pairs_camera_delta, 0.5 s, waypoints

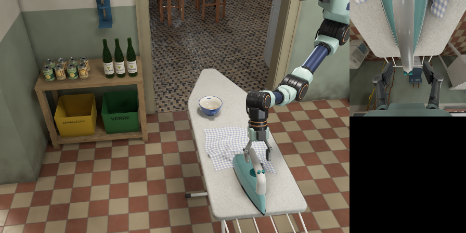R 322 165 1321, 5 96 27, 99 -8 7, 73. Base. Camera 1985, -2 -79 -62

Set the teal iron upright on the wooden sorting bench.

position x=+0 y=+29 z=+23 rotation rx=-0.1 ry=+0.0 rz=+0.2 | base forward=+0 left=+0 turn_left=+0.0
